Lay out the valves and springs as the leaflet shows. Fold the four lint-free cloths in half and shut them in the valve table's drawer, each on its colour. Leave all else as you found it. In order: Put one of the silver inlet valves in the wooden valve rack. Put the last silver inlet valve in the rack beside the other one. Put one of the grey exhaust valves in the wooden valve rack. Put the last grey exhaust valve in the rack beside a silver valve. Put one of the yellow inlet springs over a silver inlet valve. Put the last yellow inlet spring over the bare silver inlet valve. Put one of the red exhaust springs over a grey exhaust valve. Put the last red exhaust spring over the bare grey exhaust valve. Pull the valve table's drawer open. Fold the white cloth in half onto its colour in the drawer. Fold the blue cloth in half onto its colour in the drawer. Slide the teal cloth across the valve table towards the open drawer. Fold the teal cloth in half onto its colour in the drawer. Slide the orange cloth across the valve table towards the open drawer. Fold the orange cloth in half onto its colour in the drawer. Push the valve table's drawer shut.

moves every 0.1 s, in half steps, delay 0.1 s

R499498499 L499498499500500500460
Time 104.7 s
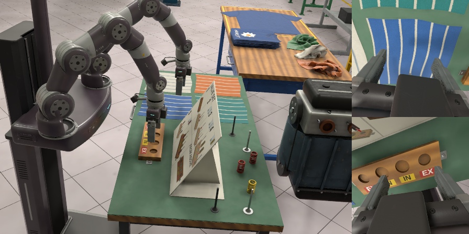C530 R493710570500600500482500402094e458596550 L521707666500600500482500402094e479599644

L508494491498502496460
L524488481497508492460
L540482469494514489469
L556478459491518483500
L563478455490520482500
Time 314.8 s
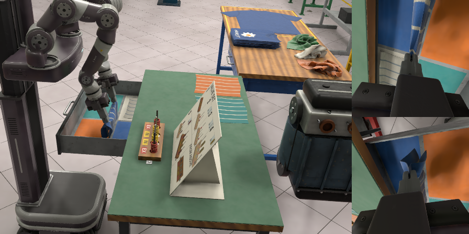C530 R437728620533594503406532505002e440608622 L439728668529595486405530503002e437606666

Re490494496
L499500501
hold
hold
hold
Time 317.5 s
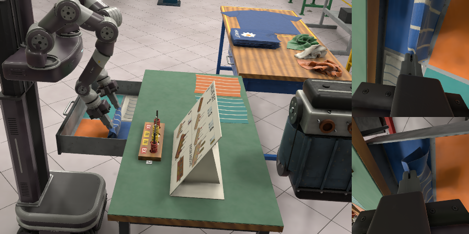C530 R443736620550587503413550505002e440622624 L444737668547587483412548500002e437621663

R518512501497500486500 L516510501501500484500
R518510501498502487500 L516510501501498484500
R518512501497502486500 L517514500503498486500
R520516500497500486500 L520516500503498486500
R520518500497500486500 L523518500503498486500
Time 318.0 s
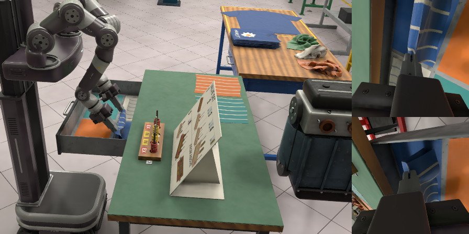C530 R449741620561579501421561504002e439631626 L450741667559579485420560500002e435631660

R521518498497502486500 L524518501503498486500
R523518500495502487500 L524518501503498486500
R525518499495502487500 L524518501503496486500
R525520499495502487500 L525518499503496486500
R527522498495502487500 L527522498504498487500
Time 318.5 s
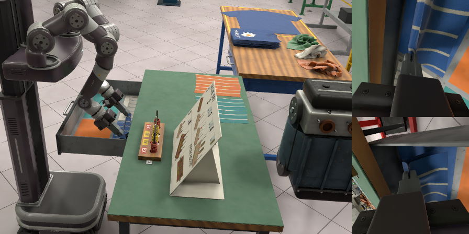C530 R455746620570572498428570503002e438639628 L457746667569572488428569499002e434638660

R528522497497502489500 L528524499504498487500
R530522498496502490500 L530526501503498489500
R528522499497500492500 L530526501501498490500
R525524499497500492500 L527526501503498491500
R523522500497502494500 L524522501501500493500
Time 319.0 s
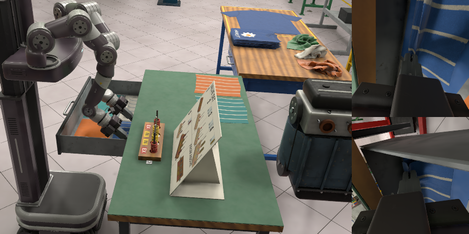C530 R464753619576565495435576501002e437648628 L466754667576564491435576500002e434648661

R518520501497502494500 L520520502500500494500
R514516503 L516514504
R510510501 L510508501500500497500
R504504498499500499500 L504502501
hold
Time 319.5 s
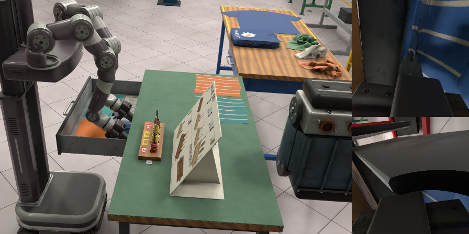C530 R468757619578562493438578501002e436654628 L470758667578561491438579500002e435654664

hold
hold
R500496500500502500515 L500498500500500500515
hold
R500496500 L501498499
R500496500 L501496499
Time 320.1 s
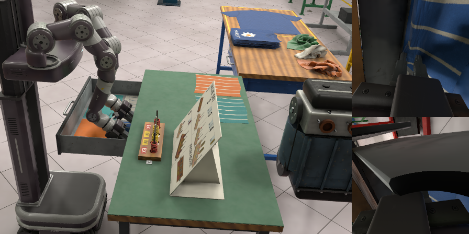C530 R468757619578562492438579501017e436654628 L471758667578561491438579500017e435654665

hold
R500496503 L500496500
hold
R499496501 L499496499
R499488499 L499490499
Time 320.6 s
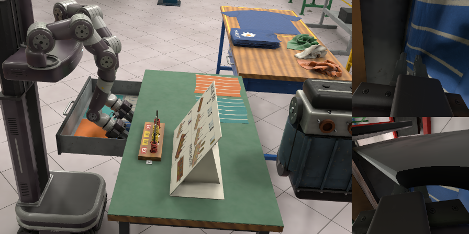C530 R469757619578562492438579501017e437654628 L471757667578561491438579500017e436654664

R496478499 L496480499500498500500
R489470500 L491470497
R484466502501500501500 L484466499
R477470500 L479466502500500503500
R474474498501498501500 L472468503499502504500
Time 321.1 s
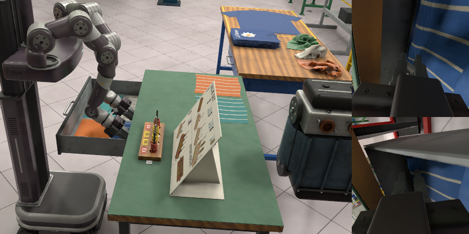C530 R467751619578562493438578501017e437648629 L469752666578562492438579500017e435648662

R473474499502498504500 L470470502499502504500
R473470499503500506500 L470470499499500504500
R473470502503500506500 L473470499497500506500
R475468503503498506500 L476470502497502509500
R475468503503498508500 L475468503497502509500
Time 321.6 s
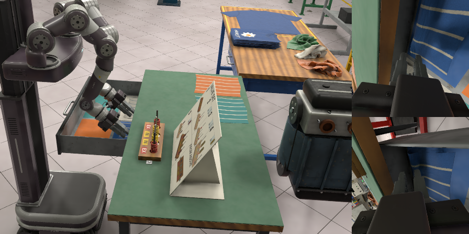C530 R459743619575566495434575502017e437638629 L461743666574566490434575499017e434637659

R475468503503500508500 L475468503497502509500
R475470501503500508500 L475468501497502509500
R475470501503498506500 L475468501499502507500
R477472500503498506500 L476472502499500507500
R479474502503500506500 L479476502499500507500
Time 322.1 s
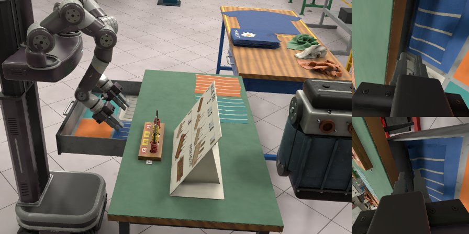C530 R452734619570572498429570504017e437628628 L455734667569571487428569499017e432627658

R483480503502500504500 L483480500499502504500
R487486502500498503500 L489486500499502504500
R492492500 L493494502
hold
L497498500
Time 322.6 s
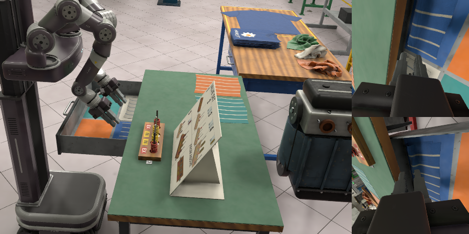C530 R449730620567574499426567504017e436625629 L451730667565574486425566499017e432623658

hold
R499500501 L500500500
R504506501 L504508498500498497500
R511516503500502497500 L510516498501498496500
R520526502497502494500 L516526498503498494500
R524532504496502493500 L521534501503498491500
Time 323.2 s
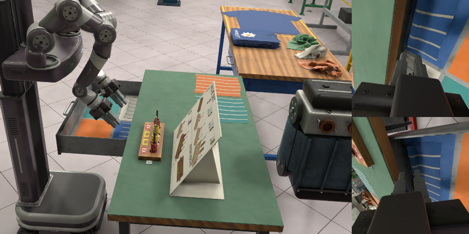C530 R451733620568573499427568504017e437629629 L453733667567573487426568499017e432627658

R526534505496502493500 L524538501503500491500
R524534504496502493500 L523538500503500491500
R523536502496500493500 L521536498503498491500
R520538502498500493500 L520534497503498491500
R518538501498502493500 L520536497503498491500
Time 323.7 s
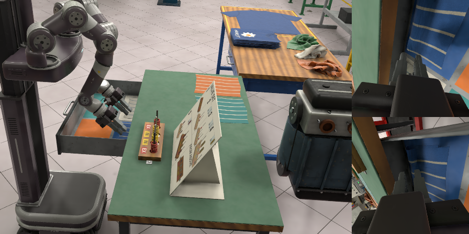C530 R458743621573568495432573502017e436638631 L459743666572568489431573499017e433638658

R518538501497502494500 L521538498501498493500
R518536501497500494500 L518536501500500494500
R516530501498500496500 L516530501500500494500
R510524498498500496500 L511522500501500496500
R507516498 L507516498
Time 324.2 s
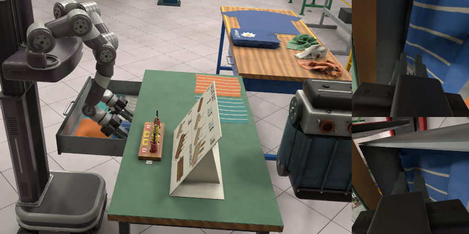C530 R463753621576564493436577501017e435650631 L465753666577563491436577500017e433649660

R503508500 L503508500
hold
hold
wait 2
R497500500 L500500500
hold
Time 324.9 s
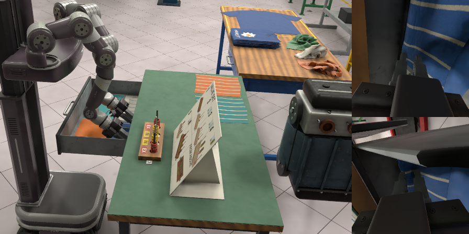C530 R464756621577563493437577501017e435652630 L466756666577563491437578500017e433652661

R500500500 L497502500
R500500500
R497502500
L500500500
R499500501
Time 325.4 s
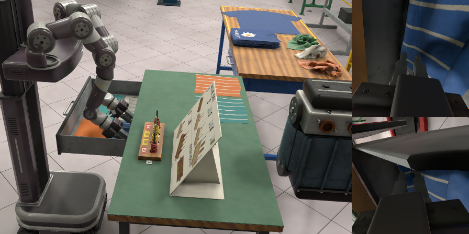C530 R464756620577563493437577501017e435653630 L466756666577563491437578500017e433652661

L499500501
hold
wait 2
R500500500 L497500500
R500504500 L499504499
R499506501 L500506500
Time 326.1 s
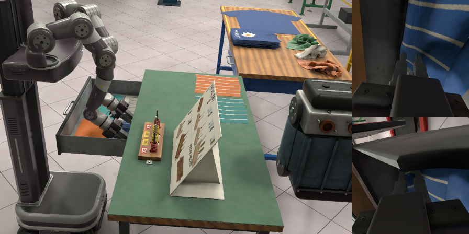C530 R465757620577563493437577501017e435654630 L467757665577563491437578500017e432653661

R497506500 L499506501
R497506500 L499506501
hold
L497502500
R500502500
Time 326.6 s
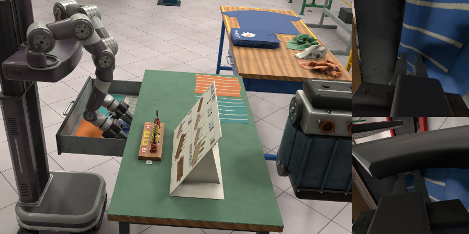C530 R464758621577563493437578501017e434655630 L467758665577563491437578500016e432655661

L499500501
L499500501500500500500
R497500500
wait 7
R500500500 L500502500
L501500501
R503500500 L503500500
R506500500 L506502500
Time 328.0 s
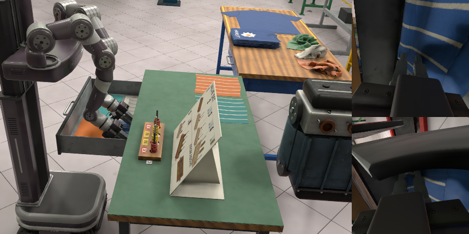C530 R465758620577563493437578501017e435655630 L467758666578562492437578500017e432655662

R507500501 L507500501
R507500501 L507500501
R508500500 L508500500
R508500500 L507500498
R506500500 L507500498
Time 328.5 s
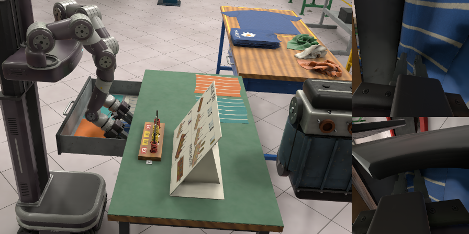C530 R467758620577563493437577501017e435654629 L469758665578563492437578500017e434654663

R506500500 L507500501
R506500500 L507500501
R506500500 L506500500
hold
hold
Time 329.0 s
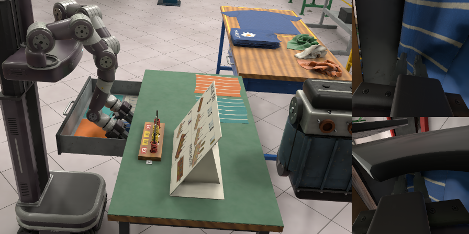C530 R468758620577563493437577501017e436654629 L470758665578563492437578500017e434654663

L500500500
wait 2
R499500501
R496500502 L494500500
R492500500 L492500500
R489500500 L489500500
R487500502 L489500500
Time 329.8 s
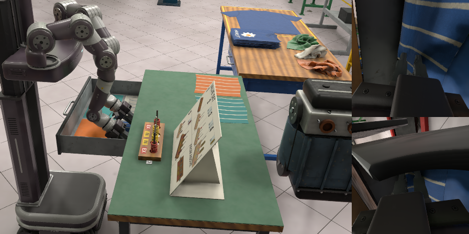C530 R468758620577563493437578501017e436654629 L470758665578563492437578500016e434654663

R486500500 L487500502
R486502500 L487500502
R487500502 L486500500
R487500502 L489502500
R487502502 L490500502
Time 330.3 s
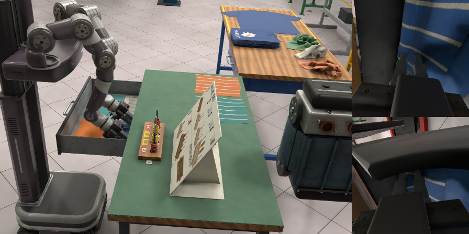C530 R465758621577563493437578501017e435655630 L467758665578562492437578500016e432655661

L492500500
R494500500
hold
hold
R496490499 L499490501
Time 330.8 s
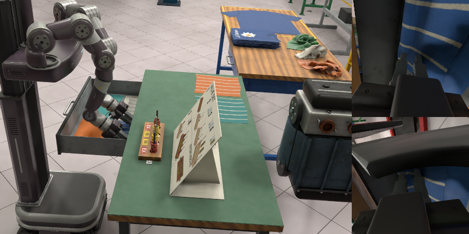C530 R464758621577563493437578501017e434655630 L466758666578562492437578500016e432655661

R494476497 L497478503
R491462497 L490462502499500501500
R486456497500500503500 L483452500497500503500
R482454499500500506500 L479452499499500504500
R476454499500500506500 L479454502499500507500
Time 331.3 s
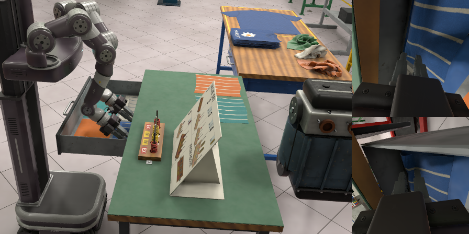C530 R461750620576565493435576501017e435648631 L463750666576564491436577499017e432647660

R473454502503498506500 L476454505497502509500
R473456502504498507500 L475454506497502509500
R475456503504498510500 L472456503497502509500
R475456506504498510500 L472458501497502509500
R476458505504498507500 L473462499497502509500
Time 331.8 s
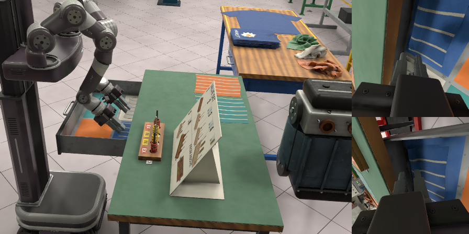C530 R454737621570571497429570503017e436631631 L456737667570571488429570499017e432631658

R476464502504498507500 L477466500497502509500
R480472503503500506500 L483472500496502507500
R486480503502500504500 L486478500
L492488500500500503500
R497496500 L497496500
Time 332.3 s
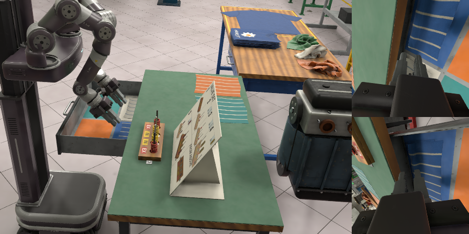C530 R450730621567574499426567504017e435624630 L452730667566574486425566498017e432623659

L499500501500500500500
hold
hold
R503480508501498499500 L506480506
R510462518 L514462511500500497500
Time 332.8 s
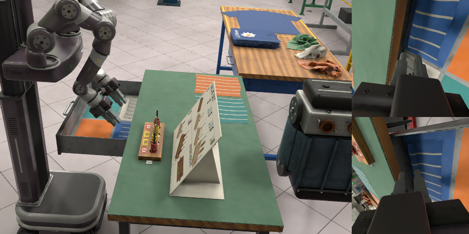C530 R450730621567574499426567504017e435624630 L452730667565574486425566499017e432623659

R522446526501496496500 L526446522501502496500
R535438533500494494500 L537442530501502496500
R555452536500494494500 L554454533503500494500
R569474535500492494500 L571472532504500493500
R580486535500492494500 L580480532504502493500
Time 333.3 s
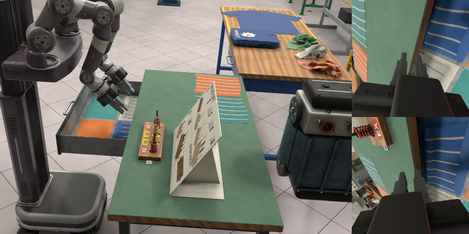C530 R460717629570572503428570501017e434609633 L463717673568572486427569500017e438610671

R581490534498492496500 L581484531504502493500
R581488534498492496500 L581484531504500493500
R577486532500492494500 L577486532504500493500
R578484531498492493500 L578488531504500493500
R581484525498492493500 L581490525504500493500
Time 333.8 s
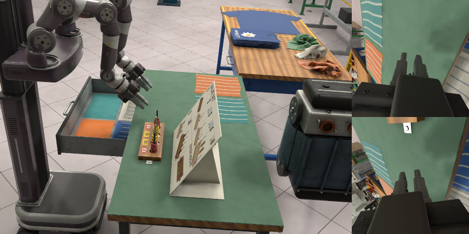C530 R483714638573568508432573495017e437606633 L485714682572568488432573504017e446605687

R582490518500494494500 L584492517503500494500
R584496511501496496500 L586494508501500496500
R584500505500498497500 L586496502501498496500
R581500503500498497500 L582498501501498496500
R582500501501498496500 L579500501503500497500
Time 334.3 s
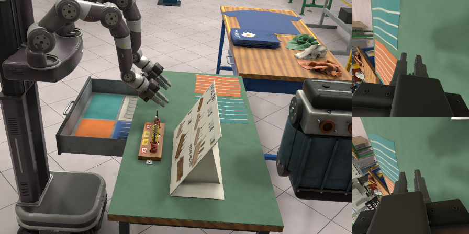C530 R507713642575565510435576491017e442609631 L510713685575565489435576505017e451607694

R585500501500498494500 L581500503501500496500
R588500504 L582500504501500496500
R588500504501500496500 L582502504501500496500
R585506504501500496500 L579506501501498496500
R579514501501498496500 L575512497501498496500
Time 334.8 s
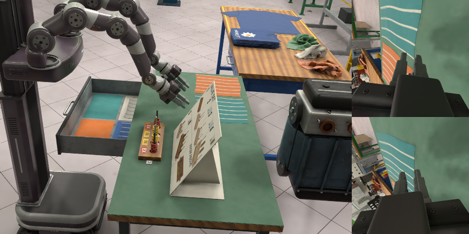C530 R531714643577562511438578491017e449618628 L533714687577563490438578507017e455615696

R571520499 L571520496
R561524497500500497500 L561528497500500497500
R544522498 L545524496
R528518497 L531516497
R511508497 L515506495
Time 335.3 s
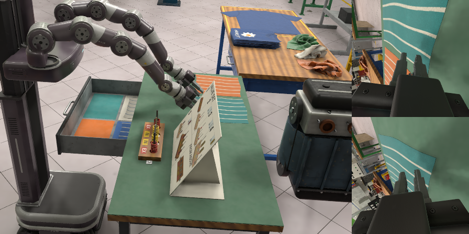C530 R549720643578561512440579490017e453636626 L550721687579561491439579507017e458632697

R500502497 L501502496
hold
hold
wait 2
L497498497
hold
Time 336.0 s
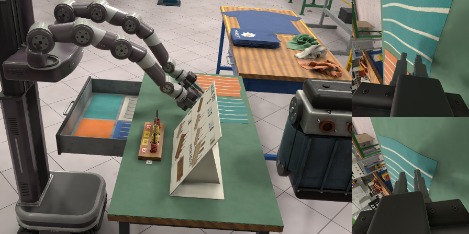C530 R550721643578561512440579491017e453639626 L552722686579561491439579507017e458635697

hold
hold
R497500500 L499500499
R500506500 L501506499
R501512499 L501510499
R501512499 L500512500
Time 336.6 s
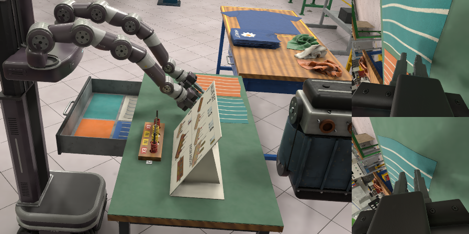C530 R550723643578561512440579491017e453642626 L552723686579561491439579507017e458638696

R500510500 L500510500
R500510500 L500510500
R499510499 L500508500
R497510497 L497510500
R497508497
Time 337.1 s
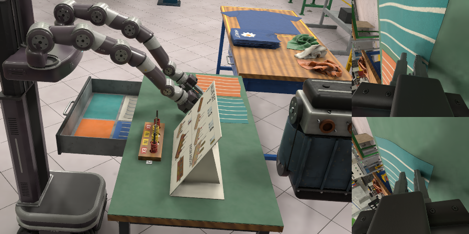C530 R551725643579560512440580491017e453645626 L553725686579561491440580507016e458641697

L499508499
hold
R496506499 L497508500
L497506500
hold
hold
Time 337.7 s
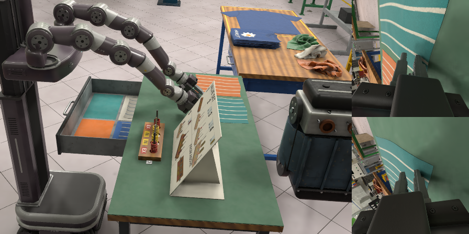C530 R551725643579560512441580491017e453646626 L553725686579560491440580507016e458641697

hold
R491506497 L492506500
R484504499 L484506502
R476504499 L475506501
R466504501 L466504501
R462504499 L462506502
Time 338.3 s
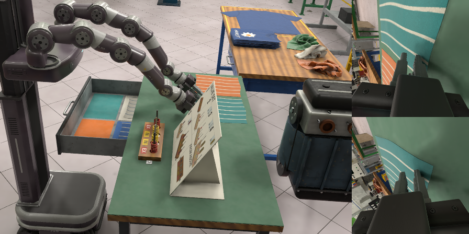C530 R548725643579560512441580491017e453643626 L550725686579560491440580507016e458639696

R462506499 L462506502
R463506501 L462506502
R460506501 L462506502
R460506501 L460506501
R462506499 L460506501
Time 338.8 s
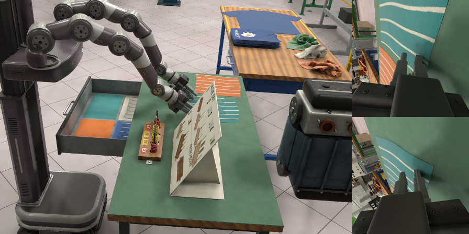C530 R539725643579560512441580491017e451636627 L541725686580560491440580507016e457632696

R463506501 L463506501
R462506502 L463506501
R460506501 L462506502
R462506499 L462506502
R463506501 L462506502
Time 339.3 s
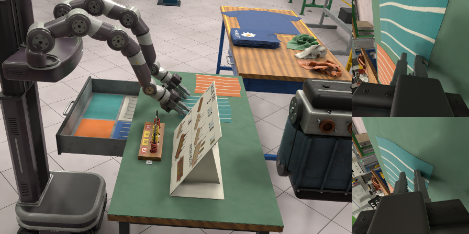C530 R529725644579560512441580491017e449630629 L531725687580560491440580507016e456627696

R463506501 L462506502
R460506501 L462506502
R460506501 L460506501
R462506499 L460506501
R462506499 L462506502
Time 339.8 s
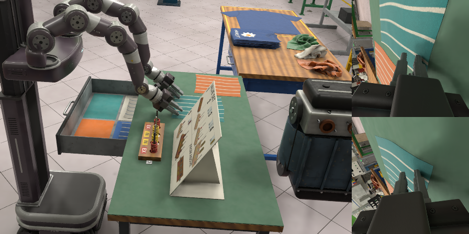C530 R521725644579560512441580491017e447627630 L523725687579560491440580507016e455625695

R463506501 L462506502
R462506502 L462506502
R460506501 L462506502
R460504501 L462504502
R463506501 L462504502
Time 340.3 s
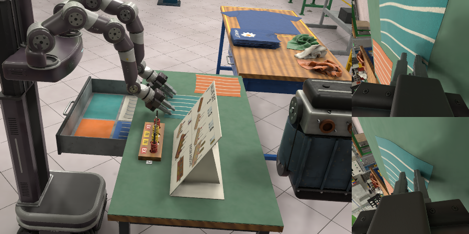C530 R511725645579560512441580491017e445624632 L513725688579560491440580507016e453622695

R463506501 L463506501
R462504499 L463504501
R460504501 L460504501
R463506501 L460504501
R462504499 L462504502
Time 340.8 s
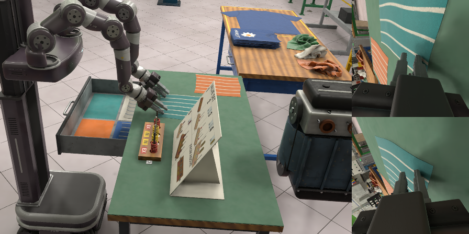C530 R503725645579560512441580491017e443623633 L505725688579560491440580507016e452621694

R460504501 L462504502
R460504501 L463504501
R463504501 L463504501
R463504501 L462504502
R463504501 L462504502
